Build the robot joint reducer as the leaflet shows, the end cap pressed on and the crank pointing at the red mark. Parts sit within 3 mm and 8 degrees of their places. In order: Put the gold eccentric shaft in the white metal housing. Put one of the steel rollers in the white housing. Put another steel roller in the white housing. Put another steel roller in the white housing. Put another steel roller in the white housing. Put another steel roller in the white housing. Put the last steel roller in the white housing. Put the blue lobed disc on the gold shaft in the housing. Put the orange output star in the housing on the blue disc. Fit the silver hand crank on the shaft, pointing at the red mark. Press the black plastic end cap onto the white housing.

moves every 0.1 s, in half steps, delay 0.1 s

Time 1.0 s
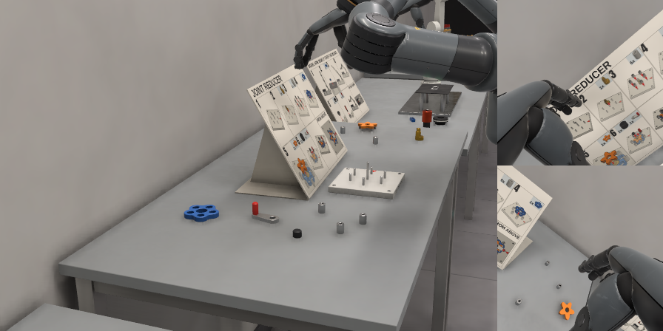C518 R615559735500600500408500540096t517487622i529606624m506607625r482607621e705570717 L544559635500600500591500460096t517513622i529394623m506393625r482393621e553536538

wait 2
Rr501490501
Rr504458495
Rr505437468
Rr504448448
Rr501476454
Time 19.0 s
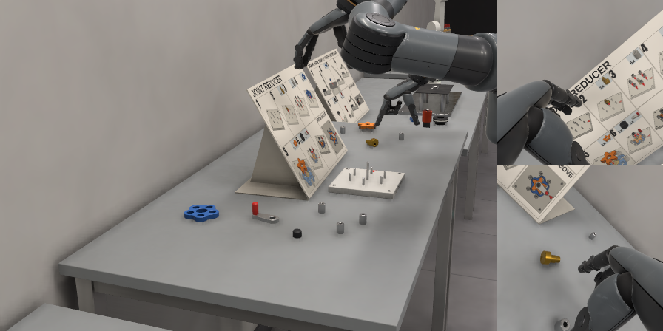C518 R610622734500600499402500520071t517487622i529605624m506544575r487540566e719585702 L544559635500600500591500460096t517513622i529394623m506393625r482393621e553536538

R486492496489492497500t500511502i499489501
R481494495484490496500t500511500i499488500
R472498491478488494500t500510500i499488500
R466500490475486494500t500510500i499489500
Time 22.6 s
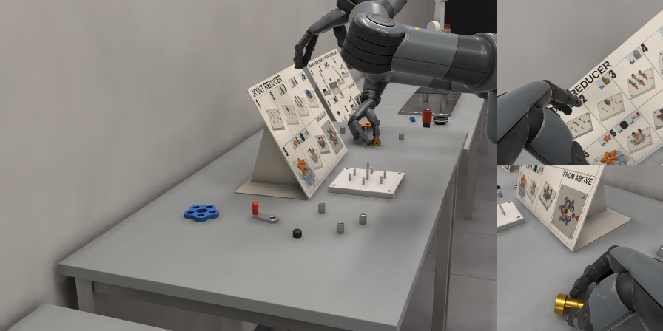C518 R589634726529579446405516473005t517529624i524558626m506544575r487540567e676590718 L544559635500600500592500460096t517513622i529394623m506393625r482393621e553536538

R500488500501500502500t501507498i500493497m500500498r500500498
R500478500502498503500t502511497i499490496m500500497r500500497
R501482497505496509500t501511497m500500497r500500497
R501490497508492514500t500505499m500500497r500500497
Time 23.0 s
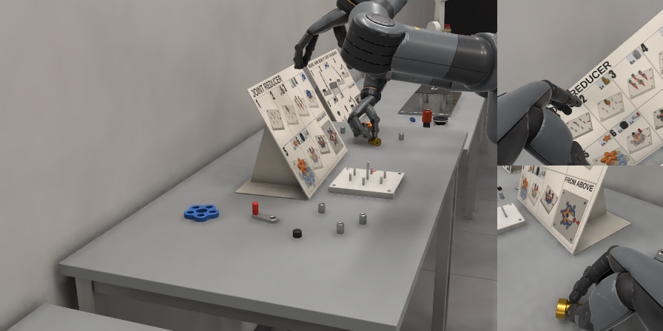C518 R589631726528580447405514472000t518536622i524549622m506544573r487540565e676590719 L544559635500600500592500460096t517513622i529394623m506393625r482393621e553536538

R501492497513488518500t500504499i500496498m500500497r500500497
R501492497516486523500t499498502i500502503m500500503r500500503
R503492498516484528500t500499502
R505492497516484528500t500501502i500501502m500500504
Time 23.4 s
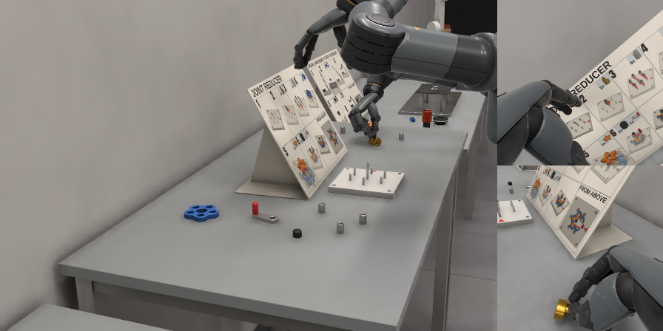C518 R589630726519589458407503464000t517536623i524551625m506544572r487540564e680590718 L544559635500600500591500460096t517513622i529394623m506393625r482393621e553536538

R504492495518484527500t500504501
R502492496519484528500t500505500
R503492498519484528500t500503499i500497499
R505494497519482528500t501508497i499491497m500500498r500500499
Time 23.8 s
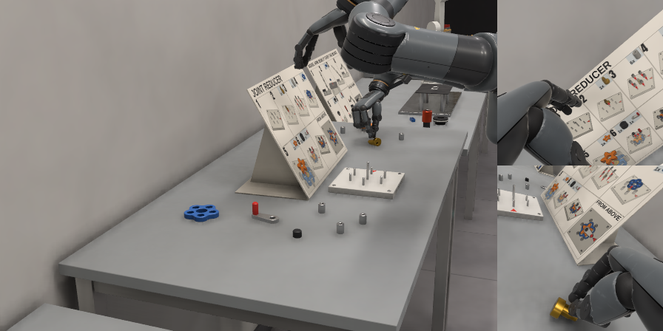C518 R589628726503596472413489452000t517539624i524552625m506544575r487540566e686591716 L544559635500600500591500460096t517513622i529394623m506393625r482393621e553536538

R504494495516482528500t502512495i499487494m500500497r500500497
R502494496516484528500t501505498i500495498m500500497
R505494497518484527500t501503499i500497499m500500497r500500497
R505494497519484528500m500500497r500500497e526508485
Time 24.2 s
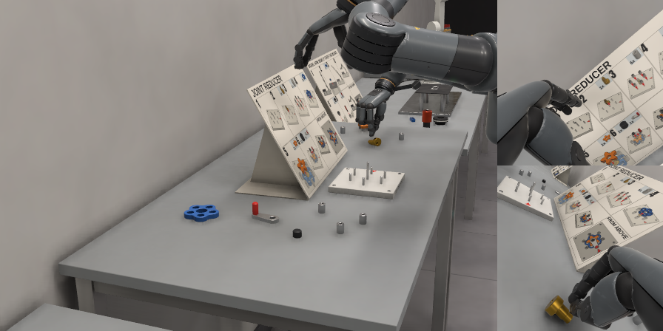C518 R589627725485598485423479440000t516540623i524550625m506544572r487540564e692594713 L544559635500600500591500460096t517513622i529394623m506393625r482393621e553536538

R505494497517484529500m500500497
R504494495516484528500t501503499r500501498
R506496494518482527500t501503499i500497499
R504498495519482528500r500501500
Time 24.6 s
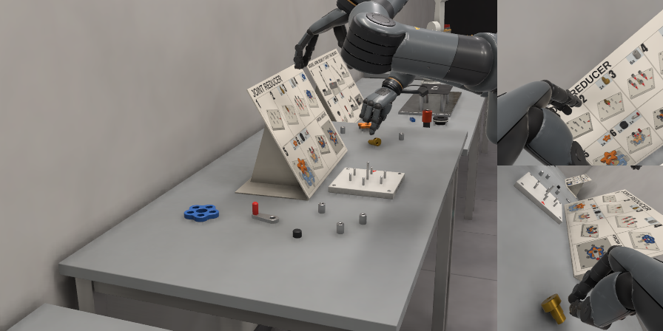C518 R590626725466594495436473428000t516539623i524550625m506544568r487541561e697596709 L544559635500600500591500460096t517513622i529394623m506393625r482393621e553536538

R504502495519484528500t501503499
R506504494518484527500
R507508496516484528500
R505510497516484528500
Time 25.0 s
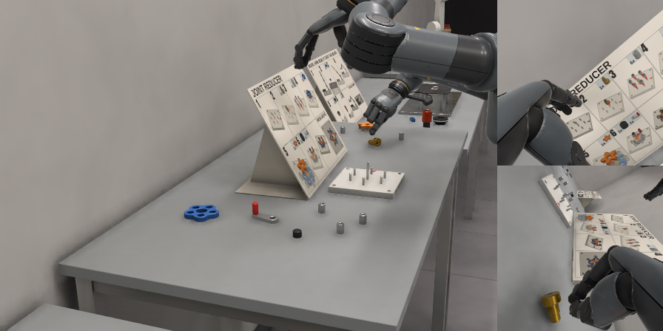C518 R590626724447585502452472417000t516539623i524550625m506544568r487541561e701601704 L544559635500600500591500460096t517513622i529394623m506393625r482393621e553536538

R503510498518484527500
R503510498518484527500
R504510500516486523500
R503508501515486521500
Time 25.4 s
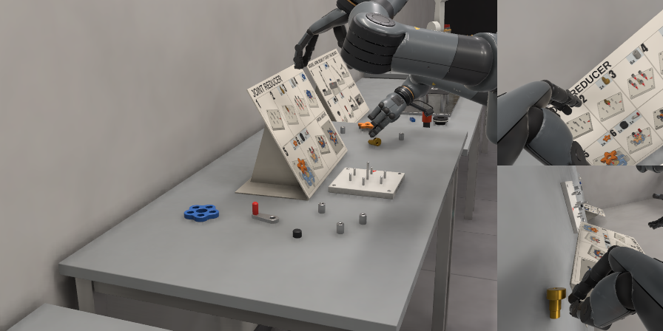C518 R590627724430571505468475409000t516539623i524550625m506544568r487541561e702605698 L544559635500600500591500460096t517513622i529394623m506393625r482393621e553536538

R500506500510488517500t501503499i500498499
R500504500508492514500
R502508499505496509500
R502512499t501502499
